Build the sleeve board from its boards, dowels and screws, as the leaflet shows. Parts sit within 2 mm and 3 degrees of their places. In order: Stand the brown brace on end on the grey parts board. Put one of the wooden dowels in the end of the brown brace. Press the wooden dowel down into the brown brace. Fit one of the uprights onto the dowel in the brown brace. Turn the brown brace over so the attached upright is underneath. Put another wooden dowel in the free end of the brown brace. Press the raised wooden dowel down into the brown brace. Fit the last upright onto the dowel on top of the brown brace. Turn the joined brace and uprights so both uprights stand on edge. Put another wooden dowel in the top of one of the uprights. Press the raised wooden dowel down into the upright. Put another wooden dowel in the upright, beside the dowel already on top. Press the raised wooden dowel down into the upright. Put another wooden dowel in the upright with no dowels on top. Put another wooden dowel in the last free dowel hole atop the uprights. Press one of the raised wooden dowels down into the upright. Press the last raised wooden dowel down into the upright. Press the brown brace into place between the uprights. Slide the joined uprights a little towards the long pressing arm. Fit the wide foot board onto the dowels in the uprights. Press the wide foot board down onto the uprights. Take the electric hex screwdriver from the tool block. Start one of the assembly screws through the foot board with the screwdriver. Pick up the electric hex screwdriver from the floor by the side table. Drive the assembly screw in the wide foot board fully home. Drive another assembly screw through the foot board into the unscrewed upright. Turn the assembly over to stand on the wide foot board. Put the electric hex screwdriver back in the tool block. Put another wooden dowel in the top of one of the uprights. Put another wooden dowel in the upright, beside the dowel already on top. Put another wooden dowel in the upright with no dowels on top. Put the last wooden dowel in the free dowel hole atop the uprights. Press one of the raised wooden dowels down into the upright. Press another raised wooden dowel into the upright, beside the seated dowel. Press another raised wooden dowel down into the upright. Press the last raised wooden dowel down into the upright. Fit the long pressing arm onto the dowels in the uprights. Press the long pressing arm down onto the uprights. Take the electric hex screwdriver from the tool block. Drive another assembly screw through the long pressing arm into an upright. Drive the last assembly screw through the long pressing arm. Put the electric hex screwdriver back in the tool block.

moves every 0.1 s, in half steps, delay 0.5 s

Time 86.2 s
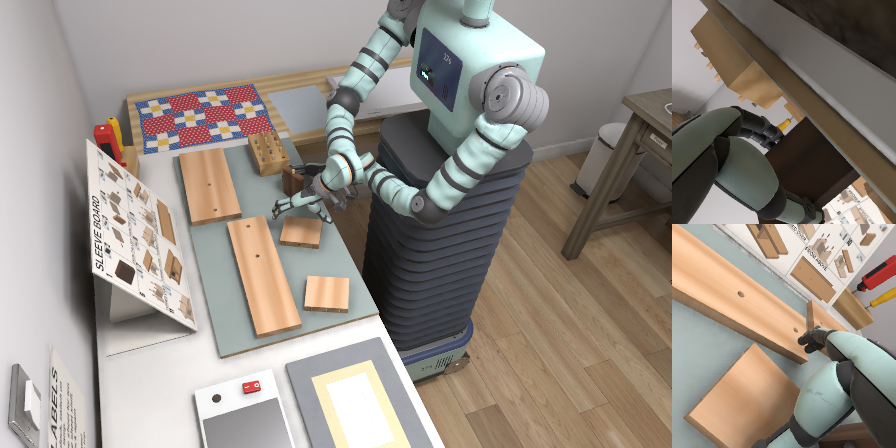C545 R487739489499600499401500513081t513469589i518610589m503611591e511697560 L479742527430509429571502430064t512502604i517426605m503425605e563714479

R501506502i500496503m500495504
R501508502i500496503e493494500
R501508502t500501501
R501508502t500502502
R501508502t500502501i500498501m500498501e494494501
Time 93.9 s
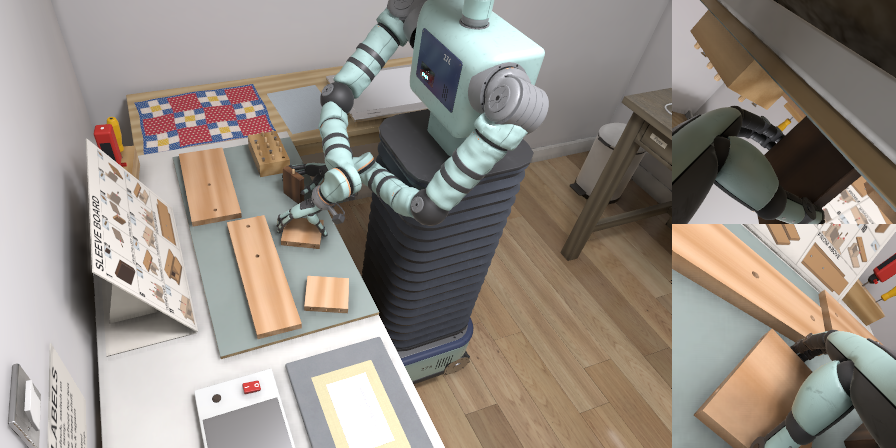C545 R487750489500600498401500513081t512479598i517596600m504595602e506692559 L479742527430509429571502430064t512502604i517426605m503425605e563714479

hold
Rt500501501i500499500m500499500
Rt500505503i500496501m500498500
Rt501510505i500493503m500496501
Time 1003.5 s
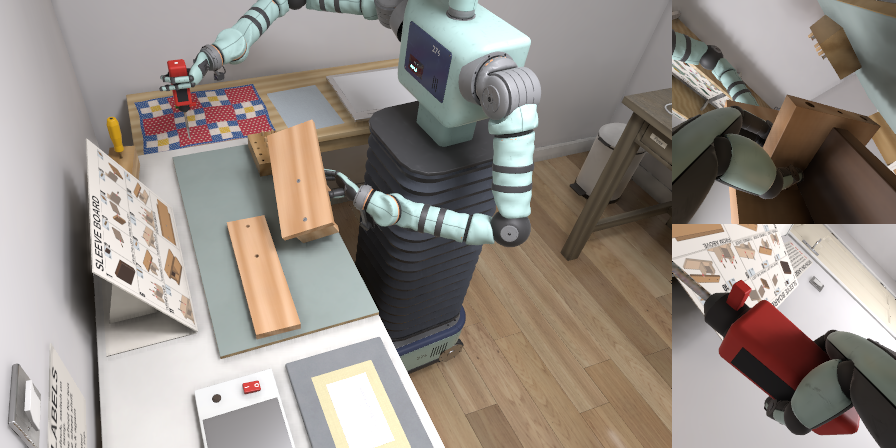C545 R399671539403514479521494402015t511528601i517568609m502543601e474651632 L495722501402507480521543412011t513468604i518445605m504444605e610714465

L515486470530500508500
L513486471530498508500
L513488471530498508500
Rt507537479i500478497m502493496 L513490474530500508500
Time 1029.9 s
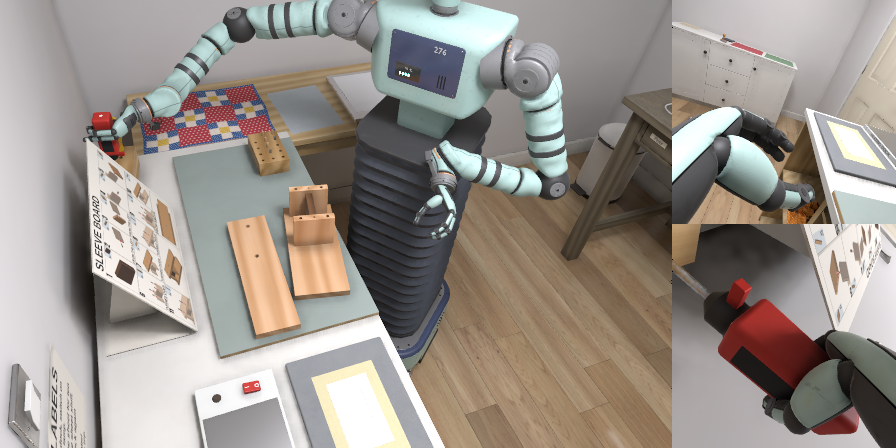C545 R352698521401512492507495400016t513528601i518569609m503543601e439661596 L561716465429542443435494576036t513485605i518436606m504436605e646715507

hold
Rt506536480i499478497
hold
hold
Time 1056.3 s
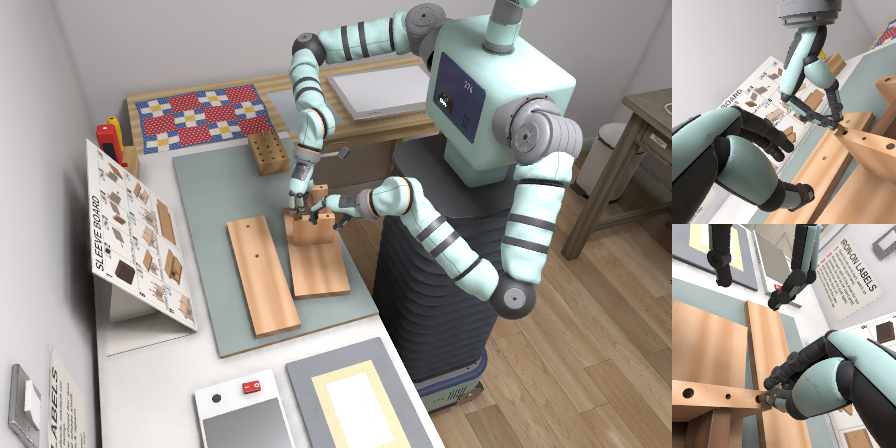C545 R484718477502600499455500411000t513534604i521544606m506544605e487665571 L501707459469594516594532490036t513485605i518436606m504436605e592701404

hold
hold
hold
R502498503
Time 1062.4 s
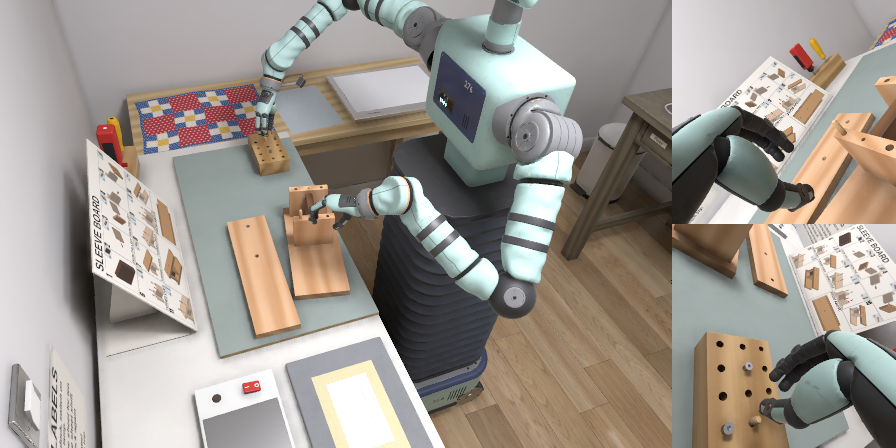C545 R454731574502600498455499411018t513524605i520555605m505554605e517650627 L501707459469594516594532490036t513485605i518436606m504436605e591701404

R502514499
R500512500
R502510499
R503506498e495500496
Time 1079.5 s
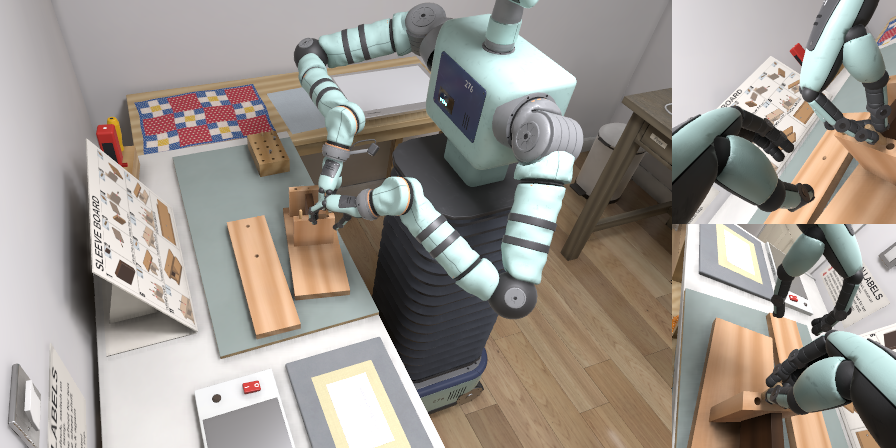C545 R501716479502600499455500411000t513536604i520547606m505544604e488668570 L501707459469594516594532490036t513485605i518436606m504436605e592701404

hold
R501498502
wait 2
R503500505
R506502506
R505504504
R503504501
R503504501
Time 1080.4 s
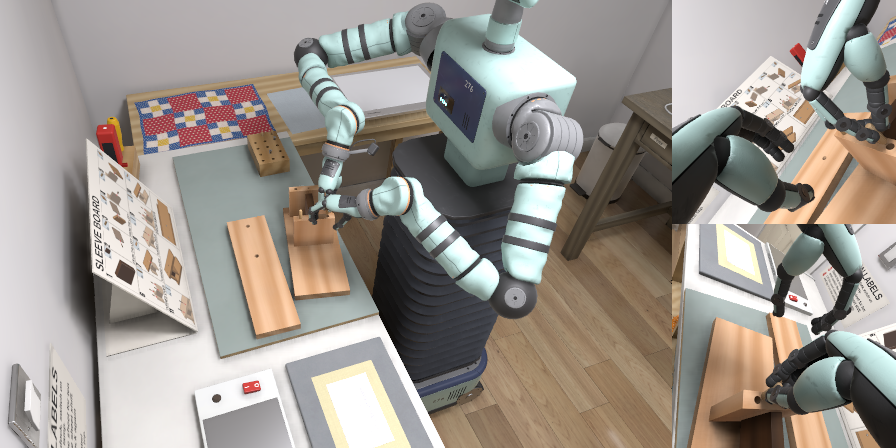C545 R501716480502600499455500411000t513536604i520547606m505544604e488668570 L501707459469594516594532490036t513485605i518436606m504436605e592701404

R501506502
R501506502
R501506502
R503504501
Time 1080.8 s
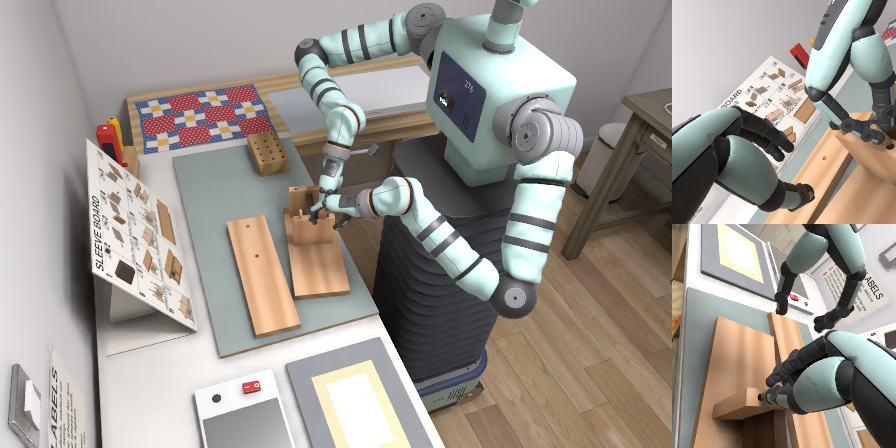C545 R501718480502600499455500411000t513536604i520547606m505544604e489669571 L501707459469594516594532490036t513485605i518436606m504436605e592701404

R503502501
hold
hold
R501498502
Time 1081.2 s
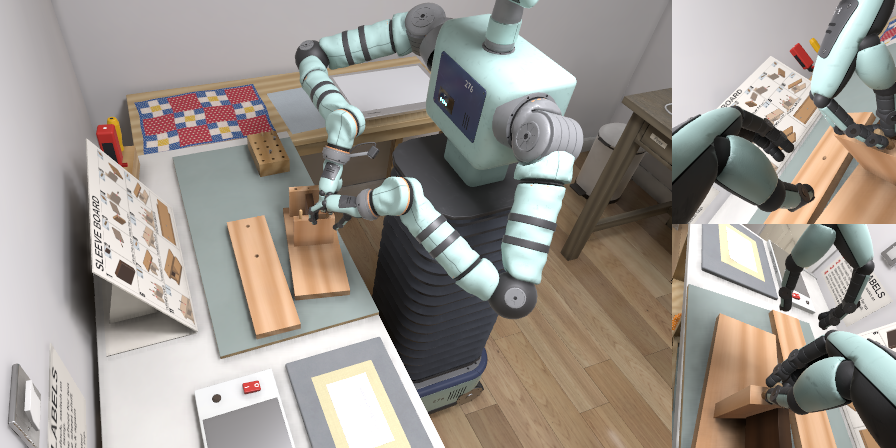C545 R501719480502600499455500411000t513536604i520547606m505544604e489670571 L501707459469594516594532490036t513485605i518436606m504436605e592701404

hold
hold
R503498501
R501498502
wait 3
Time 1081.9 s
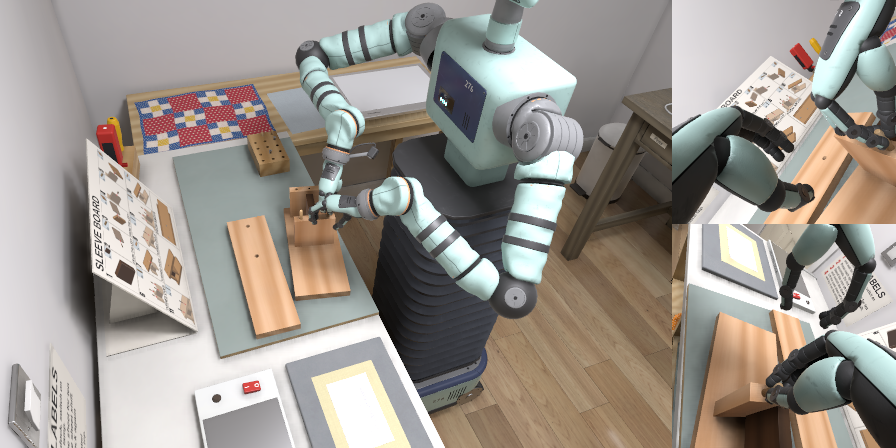C545 R501719480502600499455499411000t513536604i520547606m505544604e489670571 L501707459469594516594532490036t513485605i518436606m504436605e592701404

Rt501506498
Rt500501499i499499499m500502501
Rt500494500i500504499m500507501
Rt500489500i500506499m500510501
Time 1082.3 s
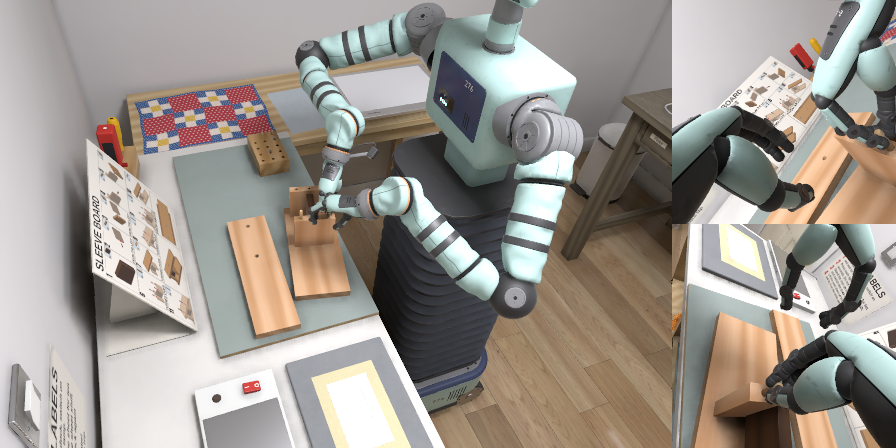C545 R501719480502600499455500411000t513536604i520547606m505544604e489670571 L501707459469594516594532490036t513485605i518436606m504436605e592701404

Rt500489500i500506500m500510501
Ri500505500m500507501
R503496501i500502500m500502500
Rt500499500
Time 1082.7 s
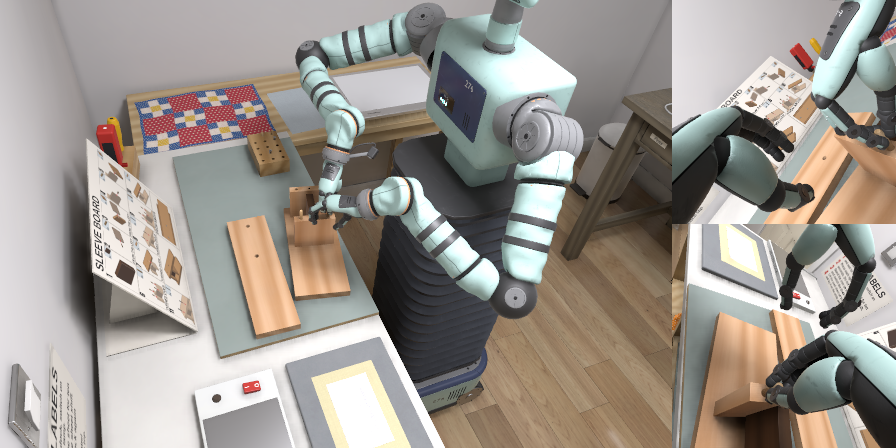C545 R501719480502600499455500411000t513535604i520548606m505544604e489670571 L501707459469594516594532490036t513485605i518436606m504436605e592701404

hold
hold
R501496502
R503486501
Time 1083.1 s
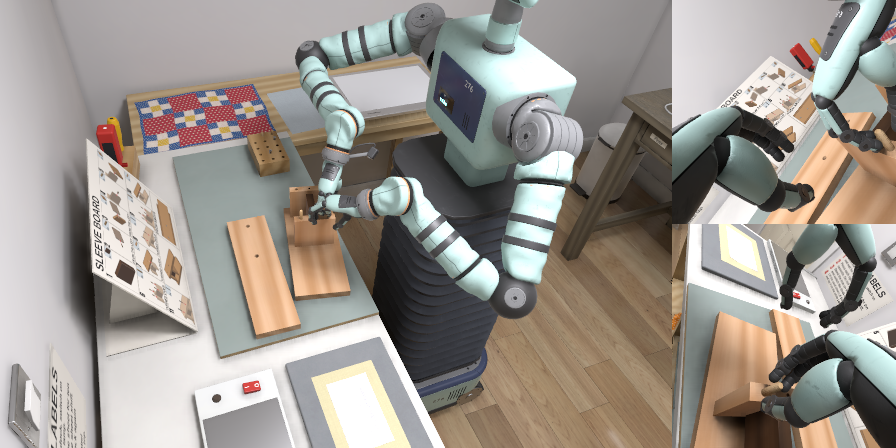C545 R501720480502600499455500411017t513525604i520554605m505555605e489670571 L501707459469594516594532490036t513485605i518436606m504436605e592701404

R500474504
R489468525
R477468548
R469480567
R467496578
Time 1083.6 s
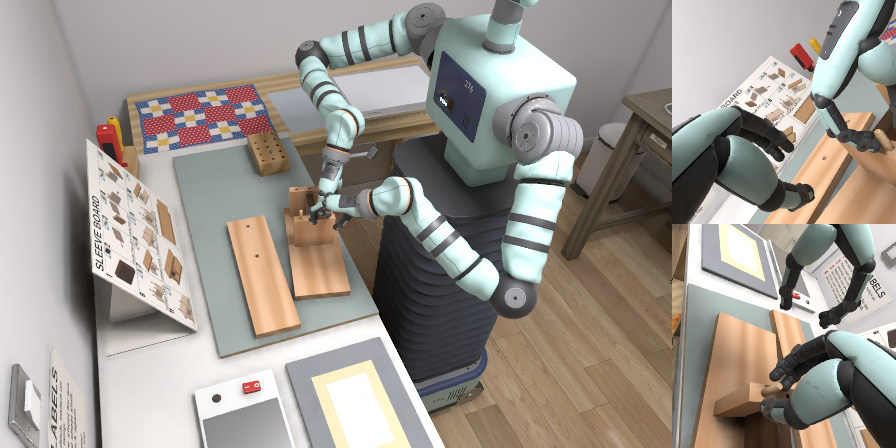C545 R501718480502600499455500411018t513524604i520555605m505555605e489669571 L501707459469594516594532490036t513485605i518436606m504436605e592701404

R464500581
R461498581
R460498579
R461500581
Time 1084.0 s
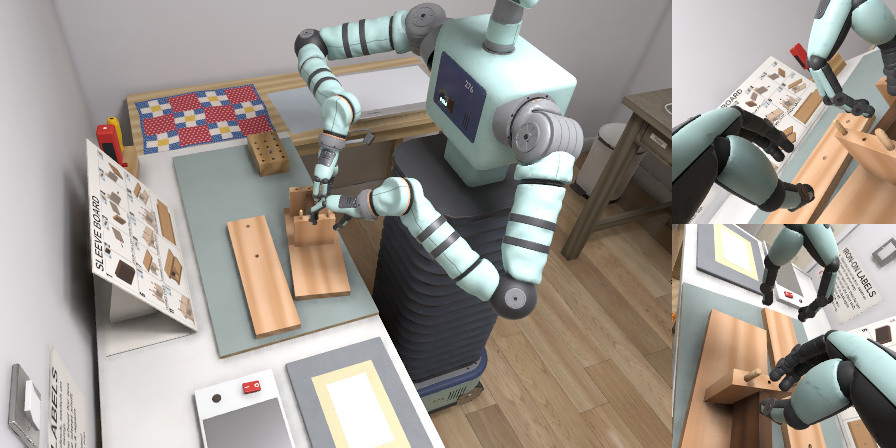C545 R495713491502600498455499411018t513524604i520555605m505555605e489664582 L501707459469594516594532490036t513485605i518436606m504436605e592701404

R463498580
R464496581
R466498580
R466500580
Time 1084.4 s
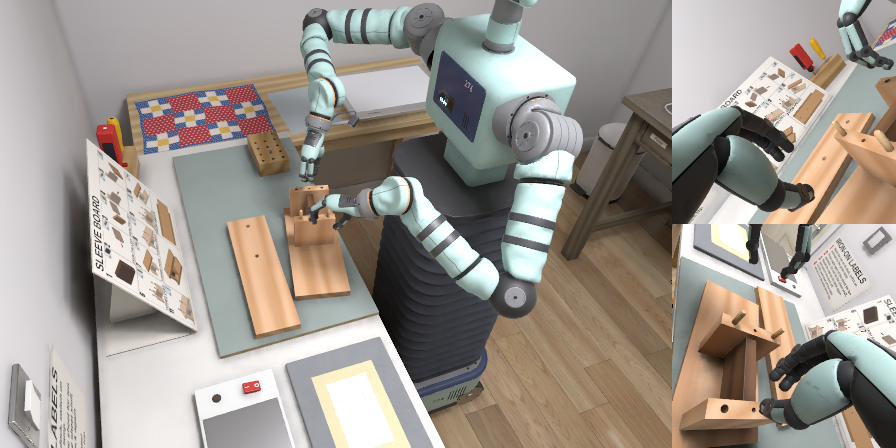C545 R486713509502600498455499411018t513524604i520555605m505555605e495657601 L501707459469594516594532490036t513485605i518436606m504436605e592701404

R465504579
R462506578
R461510576
R463512575
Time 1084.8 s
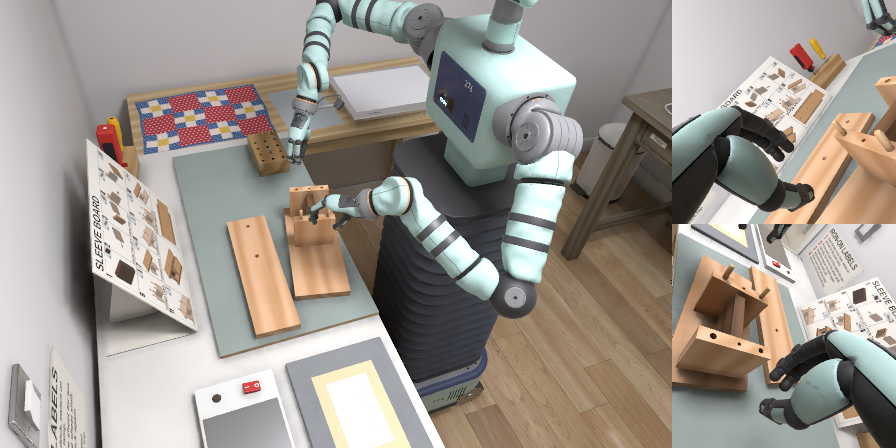C545 R479713525502600498455499411018t513524604i520555605m505555605e503649615 L501707459469594516594532490036t513485605i518436606m504436605e592701404

R465518574
R463520575
R463520575
R463520575
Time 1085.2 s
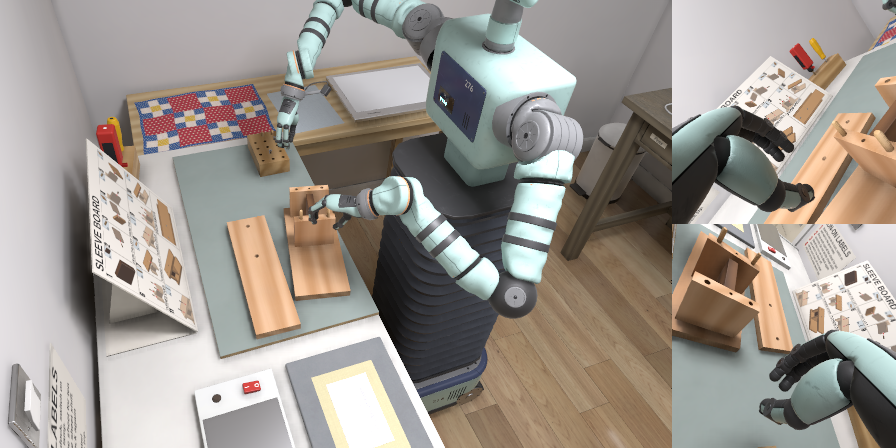C545 R470715543502600498455499411018t513524604i520555605m505555605e511642623 L501707459469594516594532490036t513485605i518436606m504436605e592701404

R462522573
R463522571
R467528566
R473534557
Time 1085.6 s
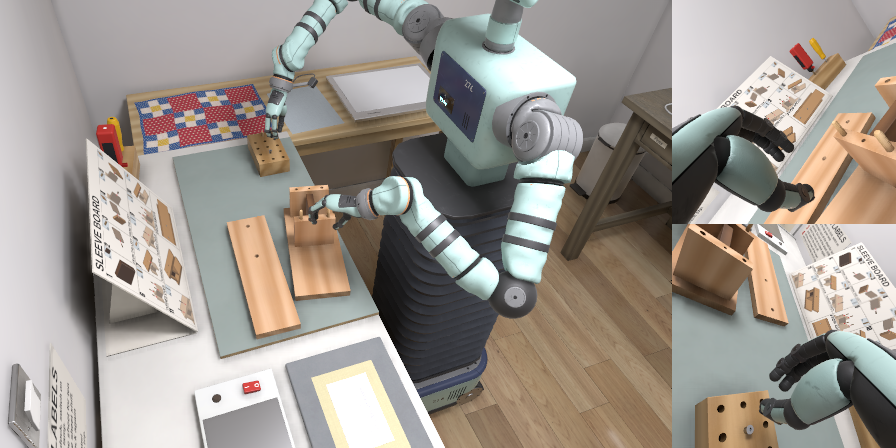C545 R460721562502600498455499411018t513524604i520555605m505555605e516641626 L501707459469594516594532490036t513485605i518436606m504436605e592701404

R486530539
R494522522
R498514508
R501508502
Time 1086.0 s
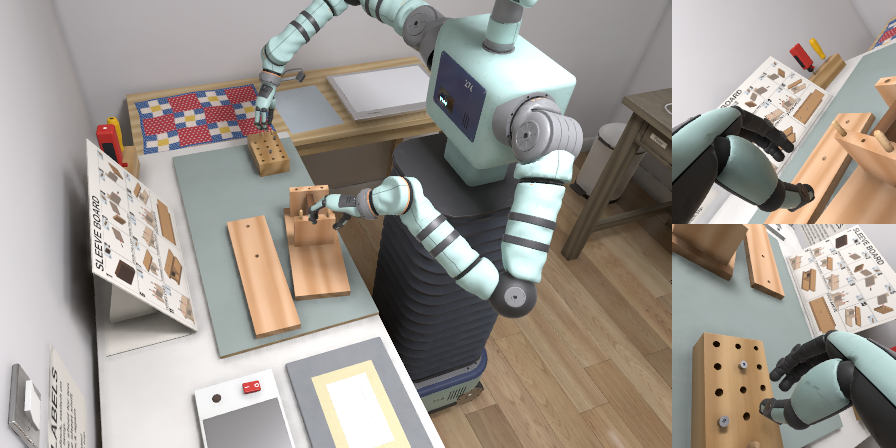C545 R452727577502600498455499411018t513524604i520555605m505555605e517646627 L501707459469594516594532490036t513485605i518436606m504436605e592701404

R503510498e495502496
R503512498
R502514499
R503514501
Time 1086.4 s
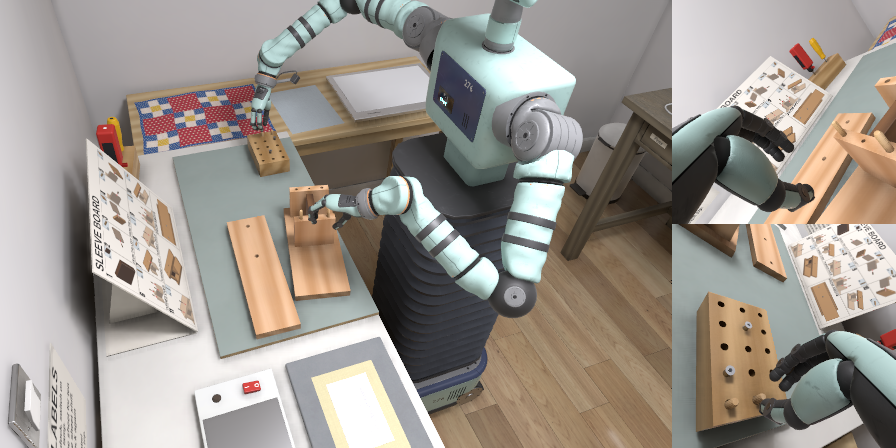C545 R450732582502600498455499411018t513524604i520555605m505555605e517651627 L501707459469594516594532490036t513485605i518436606m504436605e592701404

R504510500
R503506498
hold
hold
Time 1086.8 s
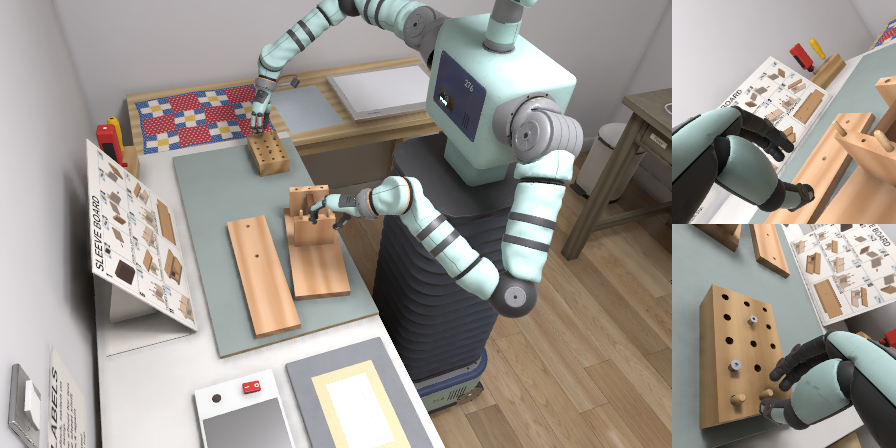C545 R450736582502600498455499411018t513524604i520555605m505555605e516653626 L501707459469594516594532490036t513485605i518436606m504436605e592701404

hold
hold
hold
R503496498
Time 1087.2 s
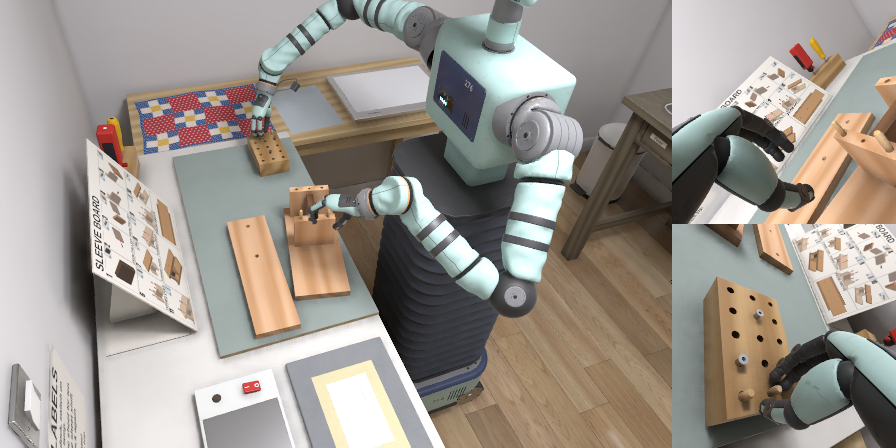C545 R450738582502600498455499411018t513524604i520555605m505555605e516654626 L501707459469594516594532490036t513485605i518436606m504436605e592701404

hold
hold
Ri500501500
R503494498t500505500i500496500m500496500
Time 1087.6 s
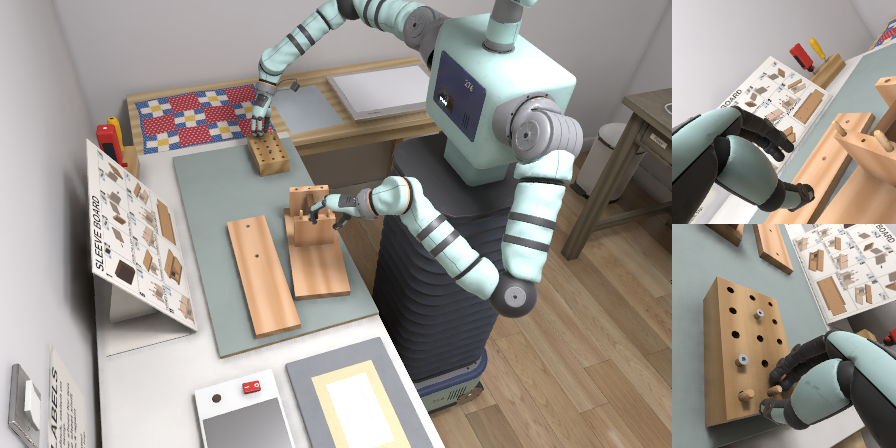C545 R450738582502600499455499411018t513524604i520555605m505555605e516654626 L501707459469594516594532490036t513485605i518436606m504436605e592701404

hold
R503496498m500496500
Rt500504500i500496500m500495500
Rt500504500i500496500
Rt500504500i500496500m500495500
Rt500504500i500495500m500495500
Rt500501500i500496500m500495500
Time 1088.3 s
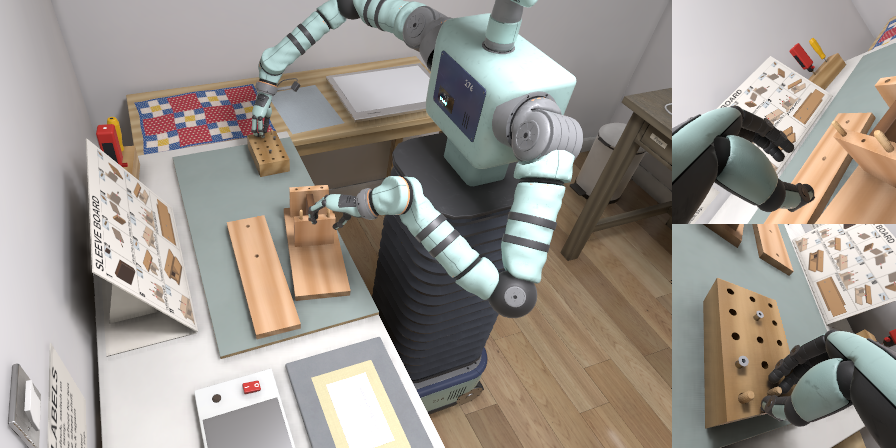C545 R450737582502600499455500411009t513529604i520551605m505551605e516654626 L501707459469594516594532490036t513485605i518436606m504436605e592701404

Rt500499500i500495500m500501500
R504496500t500504499i499499500m500498499
Rt500509497i499499499m500497498
hold
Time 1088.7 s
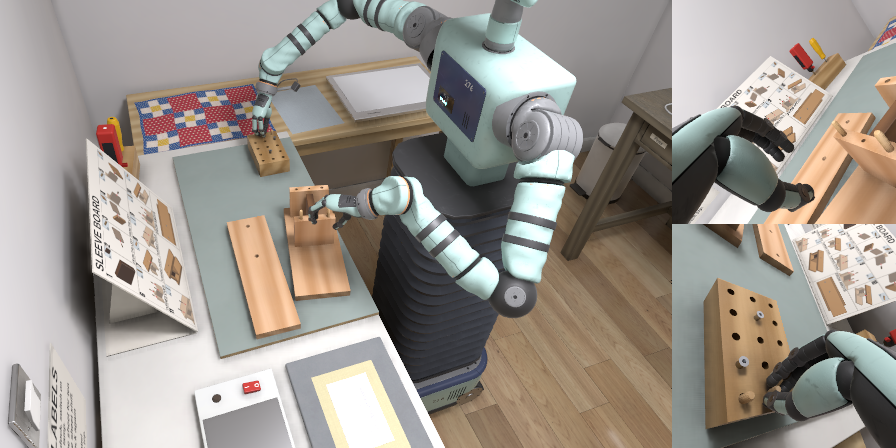C545 R450737582502600499455499411002t513532605i520547605m505546605e516654626 L501707459469594516594532490036t513485605i518436606m504436605e592701404

Rt500505498
hold
hold
Rt500504499
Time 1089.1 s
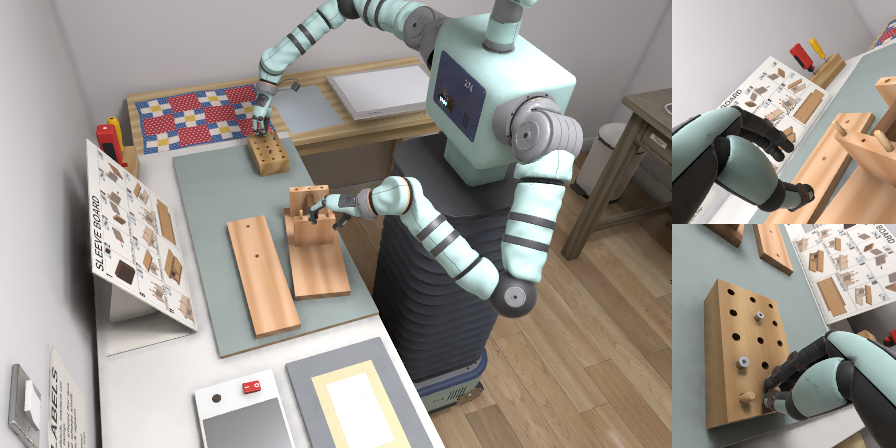C545 R450737582502600499455500411001t513532605i520545606m506546606e516654626 L501707459469594516594532490036t513485605i518436606m504436605e592701404

hold
hold
R502494499
R502490499
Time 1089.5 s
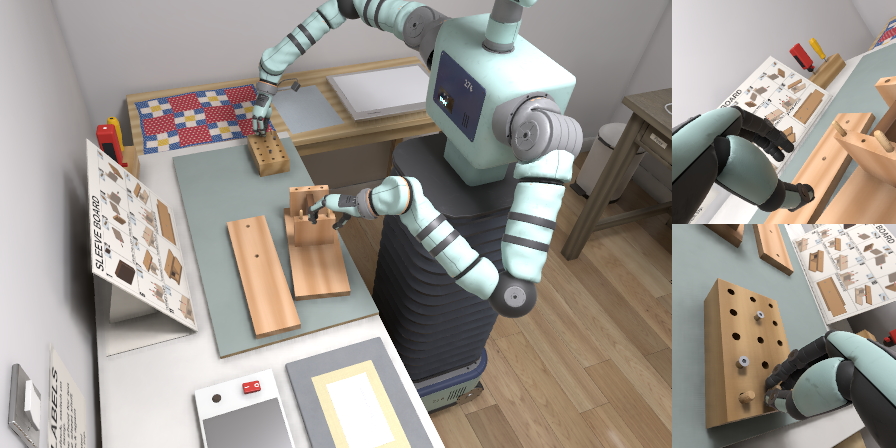C545 R450737582502600499455499411000t513533604i520546605m506546606e516654626 L501707459469594516594532490036t513485605i518436606m504436605e592701404

R503484501
R502482499
R502480499
R503480501
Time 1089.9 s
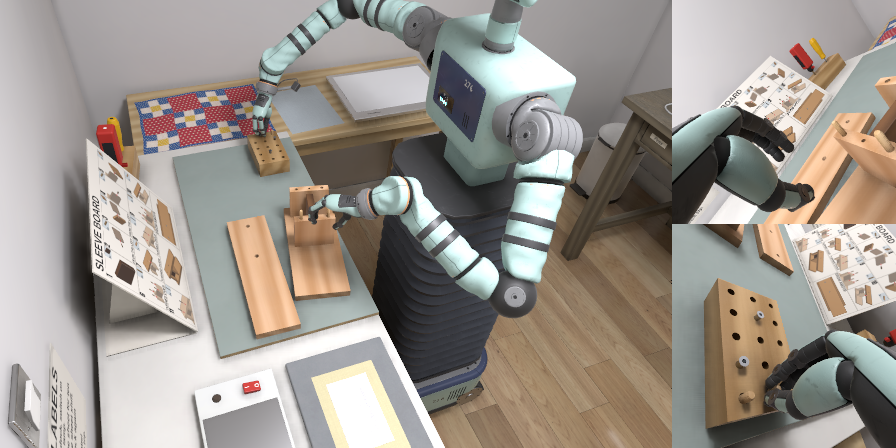C545 R450737582502600499455499411000t513533604i520546605m506546606e516654626 L501707459469594516594532490036t513485605i518436606m504436605e592701404

R503484501
R503490498
hold
hold
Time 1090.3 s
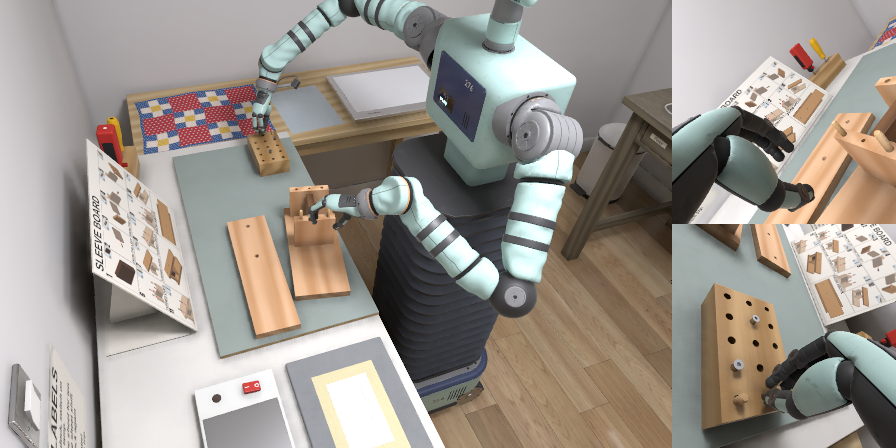C545 R450734582502600499455499411000t513533604i520546605m506546606e516652627 L501707459469594516594532490036t513485605i518436606m504436605e592701404

R502496499
R502492499
R503484498
R505474493
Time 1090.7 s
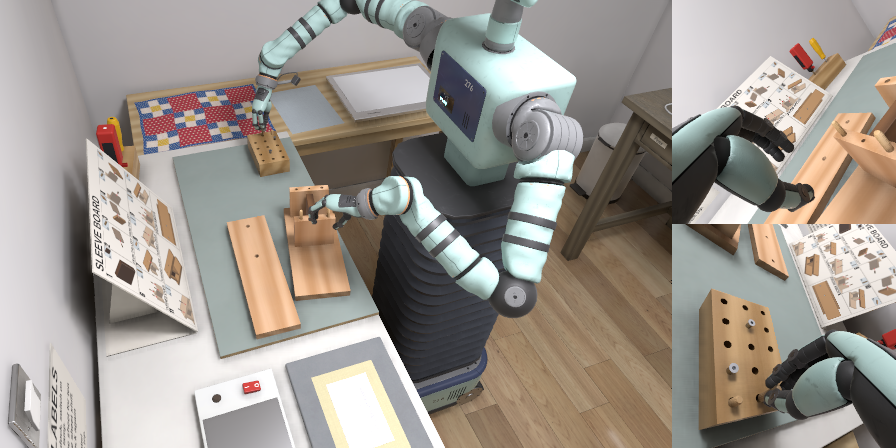C545 R450732582502600499455500411000t513533604i520546605m506546606e517650627 L501707459469594516594532490036t513485605i518436606m504436605e592701404

R509466483
R515464463
R521468446
R523470433t500506498i499497499
R526472427t500507498m499496498
R529474427
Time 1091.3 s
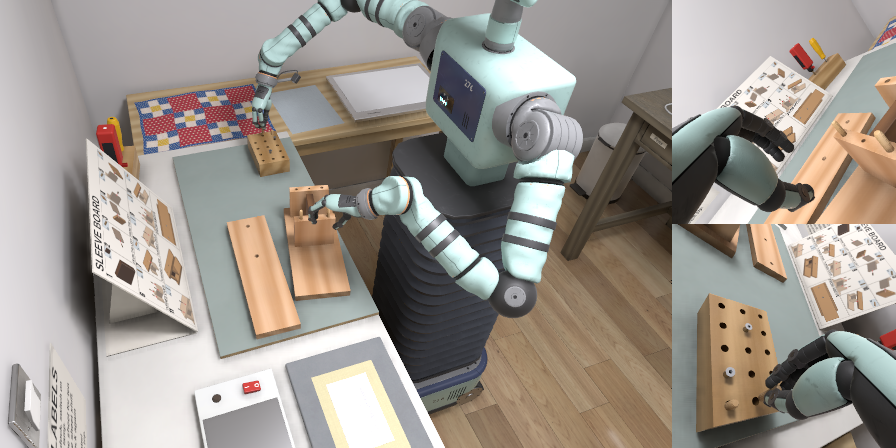C545 R451728580502600499455500411000t513533604i520546605m506546606e517647628 L501707459469594515594532490036t513485605i518436606m504436605e592701404

R530476429e481488488
R532478428
R533476425
R533476425
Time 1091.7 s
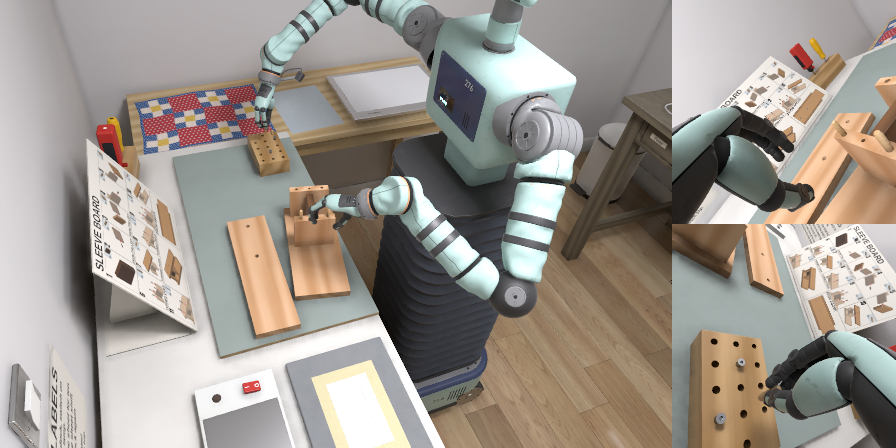C545 R455722568501600499455500411000t513533604i520546605m506546605e516643626 L501707459469594515594532490036t513485605i518436606m504436605e592701404

R530478424
R530480424
R532482423
R533486422t500505498
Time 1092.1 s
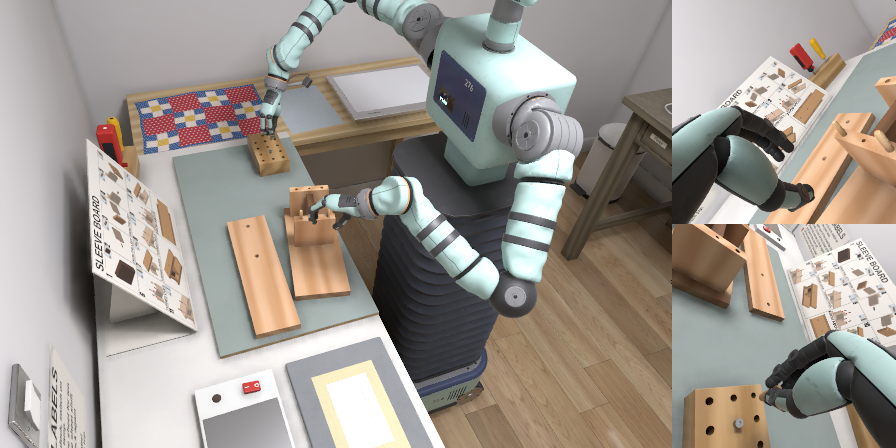C545 R461718552502600499455500411000t513534604i520546605m505545605e512641623 L501707459469594516594532490036t513485605i518436606m504436605e592701404

R534492424t500506498
R534494424t500505498
R533494425t500504499
R528498430m500498499e466522446
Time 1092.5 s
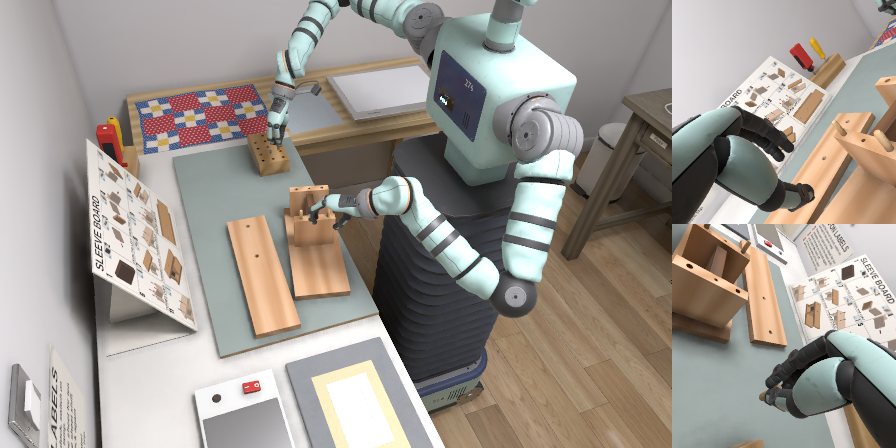C545 R468714535502600499455500411000t513534604i520546605m505544605e505644617 L501707459469594516594532490036t513485605i518436606m504436605e592701404

R526506438
R521510453
R515510466
R510508478
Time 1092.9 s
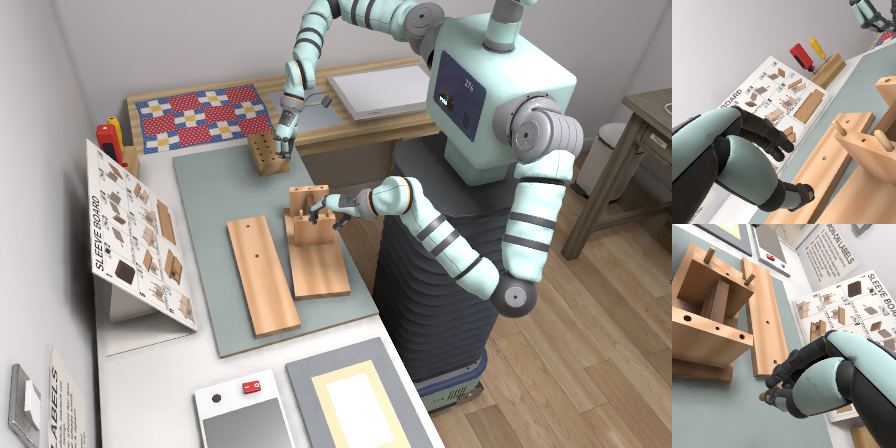C545 R475712516502600499455500411000t513535604i520546605m505544605e497650607 L501707459469594515594532490036t513485605i518436606m504436605e592701404

R507506489
R504502495
hold
hold
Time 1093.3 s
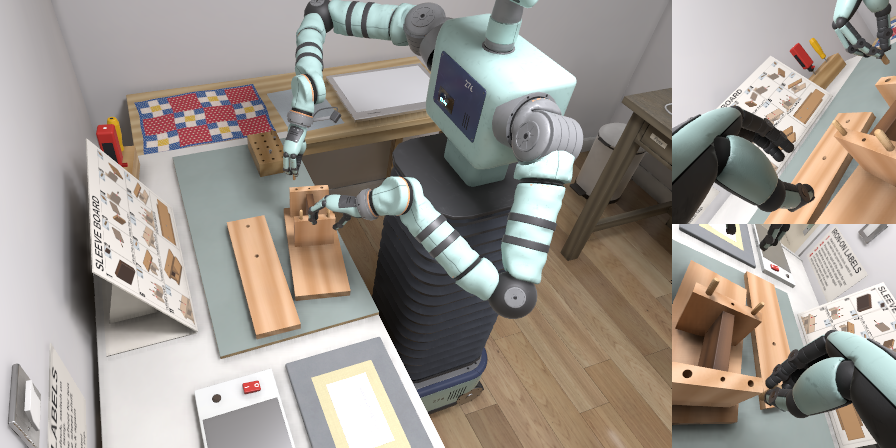C545 R479715506502600499455500411000t513534604i520546605m505544605e493655598 L501707459469594516594532490036t513485605i518436606m504436605e592701404

hold
hold
hold
R504498502
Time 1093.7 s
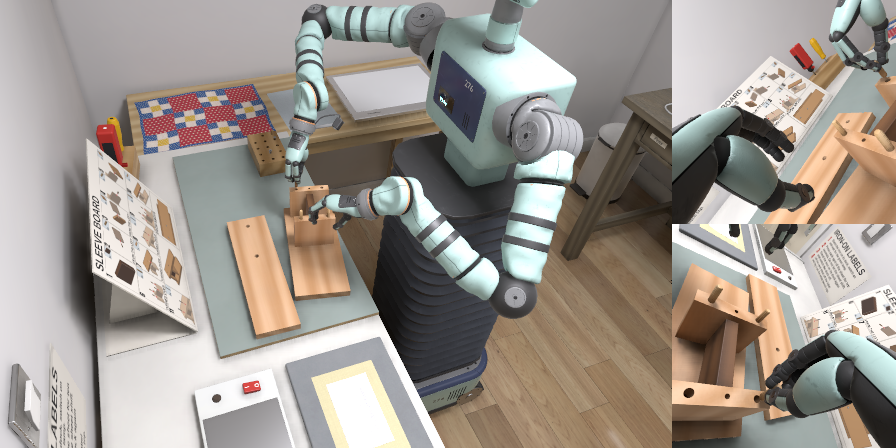C545 R480716503502600499455500411000t513534604i520546605m505544605e492657596 L501707459469594516594532490036t513485605i518436606m504436605e592701404

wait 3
R502500499
R502504499
R502506499
R502504499
R503504501
R501504502
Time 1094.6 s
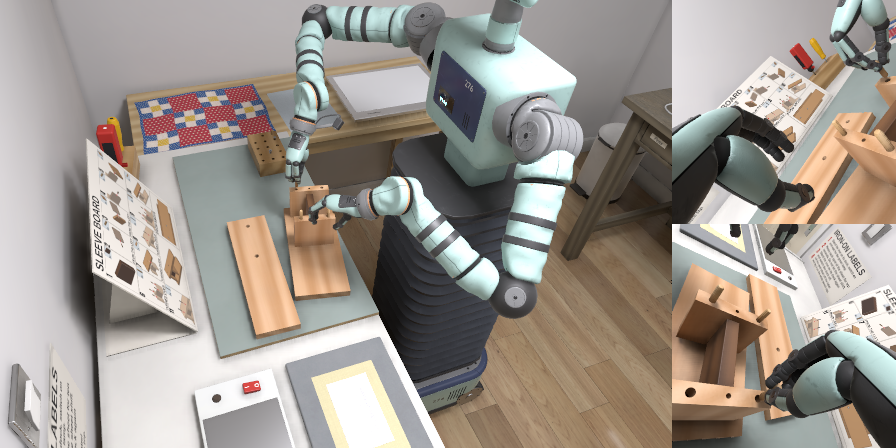C545 R480716503502600499455500411000t513534604i520546605m505544605e492657596 L501707459469594516594532490036t513485605i518436606m504436605e592701404

R500506500
R503508501
R504506500
Rt500506498
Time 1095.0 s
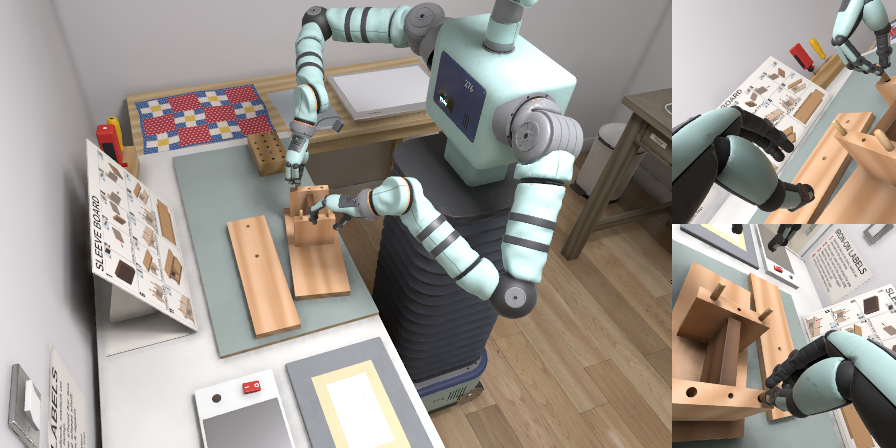C545 R481718503502600499455500411000t513534604i520546605m505544605e492658596 L501707459469594516594532490036t513485605i518436606m504436605e592701404

Rt500507498m500498500
Ri499497499
R502498499
hold
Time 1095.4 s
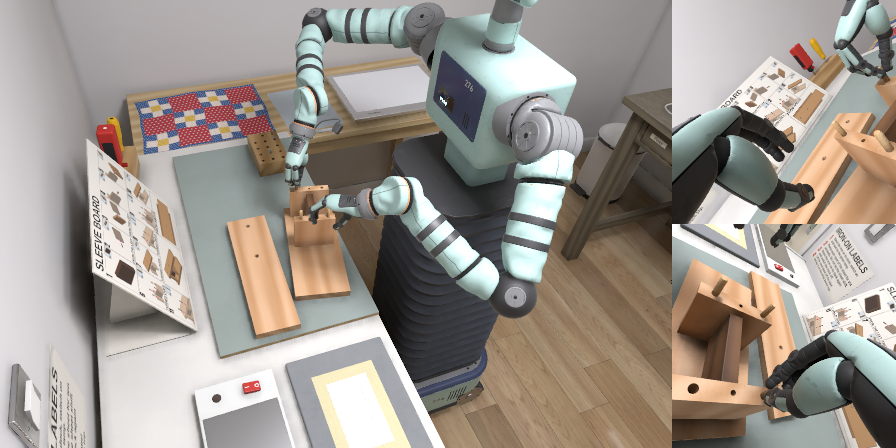C545 R480719503502600498455499411000t513534604i520545605m505543604e492659596 L501707459469594516594532490036t513485605i518436606m504436605e592701404

hold
hold
R502498499
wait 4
Rt500505498i500499500m500501500
Rt500499499i500503500m501505500
Rt500493500i501508500m501510501
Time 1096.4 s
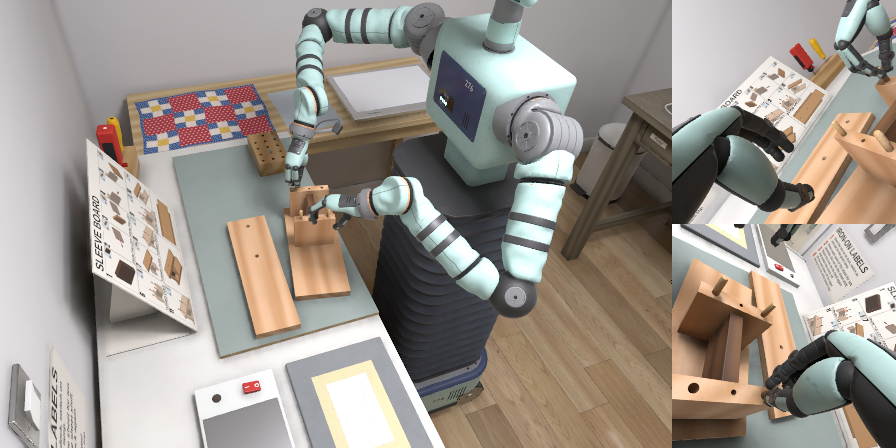C545 R480719503502600499455499411000t513534605i520545605m505542604e492659596 L501707459469594516594532490036t513485605i518436606m504436605e592701404

Rt500491500i501509500m501511501
Rt500491500i500508500m500510501
R503496501t500495500i500504500m500505500
Rt500499500m500501500
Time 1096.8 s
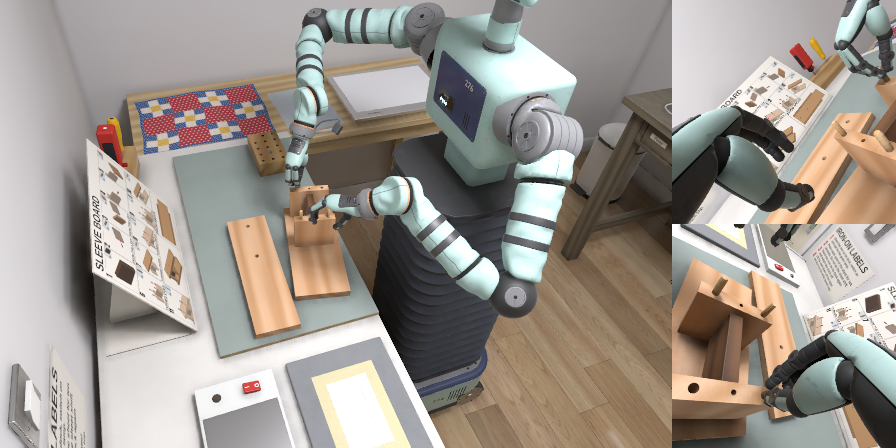C545 R480719503502600499455499411000t513533605i520545605m505543604e492659596 L501707459469594516594532490036t513485605i518436606m504436605e592701404

hold
Ri500499500
hold
R503490501
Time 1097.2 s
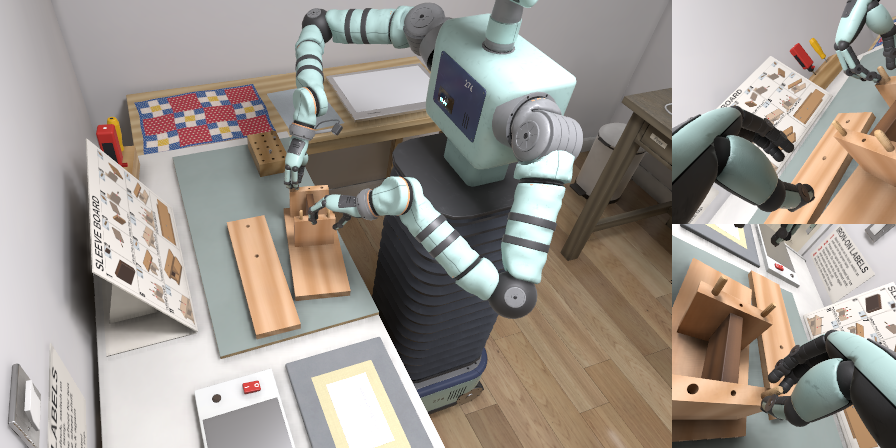C545 R480720503502600499455500411017t513525604i520554605m505554605e492659596 L501707459469594516594532490036t513485605i518436606m504436605e592701404

R504480500
R496470514
R487464540
R479472563
R473486576
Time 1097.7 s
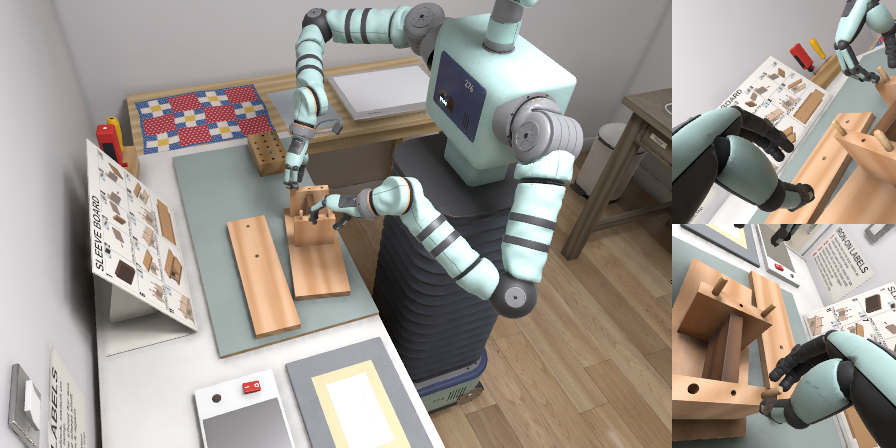C545 R480719503502600499455500411017t513525604i520554605m505554605e492658596 L501707459469594516594532490036t513485605i518436606m504436605e592701404

R470496583
R470498583
R471500582
R472502583
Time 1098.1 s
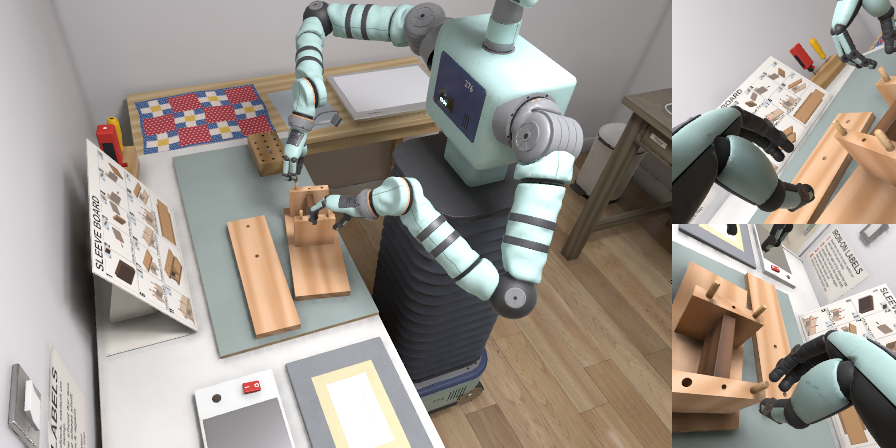C545 R477713511501600499455499411017t513525604i520554605m505554605e495652603 L501707459469594516594532490036t513485605i518436606m504436605e592701404

R477510583
R481518583
R486520583
R487522584
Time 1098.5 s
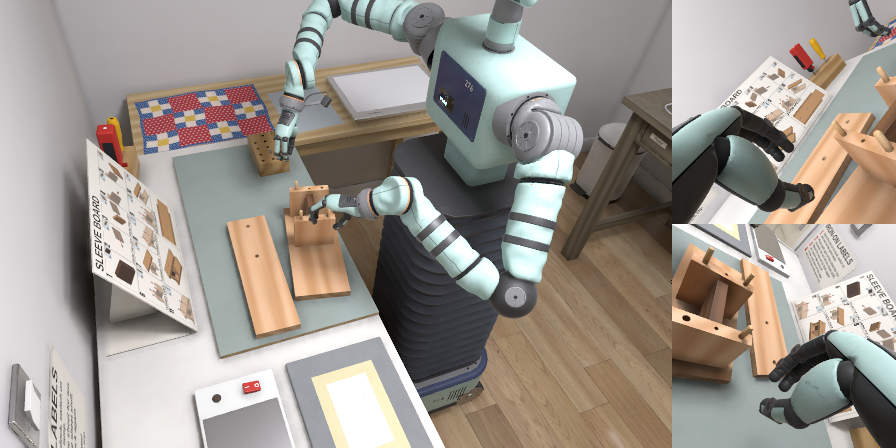C545 R470713530502600498455499411017t513525604i520554605m505554605e504645616 L501707459469594516594532490036t513485605i518436606m504436605e592701404

R484522584
R485520581
R485518581
R483518582
